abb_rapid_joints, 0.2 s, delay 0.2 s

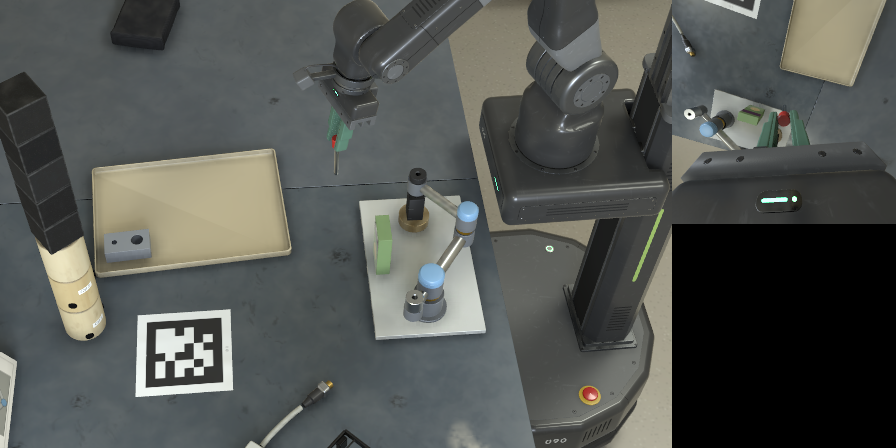R joints -22 20 103 0 47 0, 471 92 1016, 17 7 -98, 37 -93 0, 17. Torso joints 472. Base. Camera 616 1306 2353, -7 -61 -79, -99 10 1
MoveAbsJ [-21.5,20.0,102.9,0.1,46.6,-0.5], vmax, fine, tool0;
g_MoveTo 16.8;
Set_torso [472.0];
Set_base [0.0,0.0,0.0];

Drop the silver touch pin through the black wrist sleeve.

MoveAbsJ [-28.4,6.5,116.2,-1.3,47.2,7.3], vmax, fine, tool0;
g_MoveTo 0.0;
Set_base [0.1,0.1,0.0];
